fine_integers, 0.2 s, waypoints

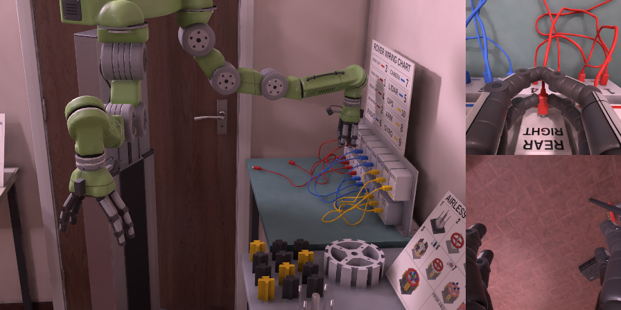R 296 -617 297, 0 0 -100, 100 7 0, 126, tips 18 -74 147, 18 74 147, -18 74 147, -18 -74 147. L 521 535 158, -6 -3 -100, -51 86 1, 0, tips 19 1 146, 18 -5 147, -18 -11 146, -18 12 146. Base. Camera 1062 -1502 918, -41 83 -37, 89 45 1
29605,-61749,29718,-21400,-22967,-1,12610,1842,-7387,14666,1842,7367,14672,-1842,7367,14672,-1842,-7369,14672,52149,53474,15848,8199,-29699,177,0,1883,74,14555,1842,-508,14734,-1842,-1123,14577,-1842,1182,14583,0,0,0

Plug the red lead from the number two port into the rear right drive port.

29601,-61736,29726,-21396,-22960,5,12610,1842,-7381,14668,1842,7362,14674,-1842,7362,14674,-1842,-7362,14674,52524,53595,15993,8196,-29725,182,0,1853,-2703,12571,1842,3696,11336,-1842,2959,11784,-1842,-2920,11786,8,2,2
